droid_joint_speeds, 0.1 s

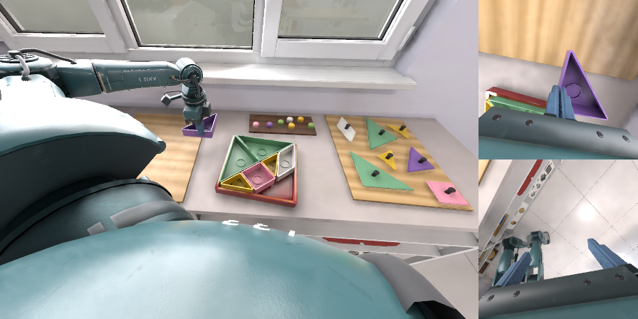R joints 48 91 -17 125 -71 114 -142, 288 -385 310, 0 0 -100, 0 -100 0, 110. L joints 77 87 -88 104 -94 80 -39, 373 469 105, 0 1 -100, 83 56 0, 2. Torso joints 341. Base. Head 40 50. Camera 89 50 525, 49 41 -77, 64 -77 0

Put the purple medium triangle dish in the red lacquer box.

[0.00, -0.01, 0.00, 0.00, -0.01, 0.01, 0.00, 0.00, -0.05, -0.25, 0.06, 0.36, -0.09, 0.09, 0.58, 1.00, 0.000, 0.000, 0.000, 0.00, 0.00, 0.00]
